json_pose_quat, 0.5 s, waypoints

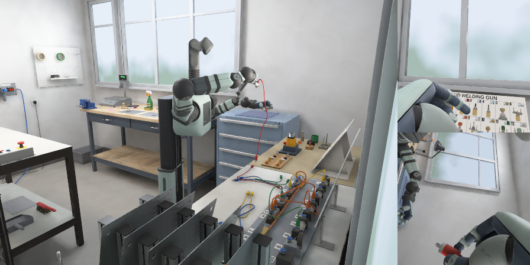R 416 -73 526, 50 71 -50, -51 70 49, 2, tips 16 29 105, 13 50 106, 6 38 52, -8 37 47. L 449 383 319, 55 -72 -42, -81 -36 -45, 17, tips 13 -19 105, 13 -60 105, 6 -37 62, -8 -34 55. Base. Camera 588 -1508 632, -31 92 -25, 95 32 -1
{"right": {"position": [0.416, -0.073, 0.526], "rotation": [0.357, -0.153, 0.851, 0.353], "gripper": 0.002, "thumb": [0.016, 0.029, 0.105], "index": [0.013, 0.050, 0.106], "middle": [0.006, 0.038, 0.052], "ring": [-0.008, 0.037, 0.047]}, "left": {"position": [0.449, 0.383, 0.319], "rotation": [0.105, 0.635, -0.554, 0.529], "gripper": 0.017, "thumb": [0.013, -0.019, 0.105], "index": [0.013, -0.060, 0.105], "middle": [0.006, -0.037, 0.062], "ring": [-0.008, -0.034, 0.055]}, "base": [0.000, 0.000, 0.000]}

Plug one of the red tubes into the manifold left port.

{"right": {"gripper": 0.000, "thumb": [0.016, 0.041, 0.101], "index": [0.015, 0.038, 0.102], "ring": [-0.008, 0.036, 0.047]}, "left": {"index": [0.013, -0.061, 0.105]}}
